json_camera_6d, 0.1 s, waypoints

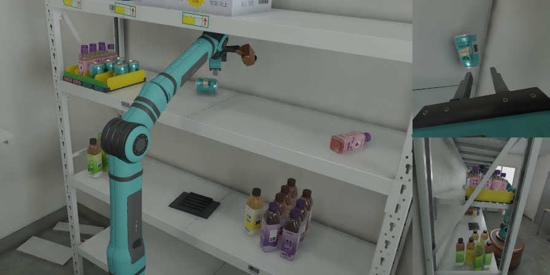R 41 -296 1707, 3 34 94, 3 -94 34, 41. Base. Camera 1043, 5 -92 -40
{"arm": {"position": [0.041, -0.296, 1.707], "rotation": [-0.999, -0.019, 0.042, 0.032, -0.941, 0.336], "gripper": 0.041}, "base": [0.000, 0.000, 0.000]}

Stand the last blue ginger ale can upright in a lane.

{"arm": {"position": [0.040, -0.295, 1.708], "rotation": [-0.999, -0.018, 0.043, 0.031, -0.941, 0.336], "gripper": 0.086}, "base": [0.000, -0.001, 0.000]}
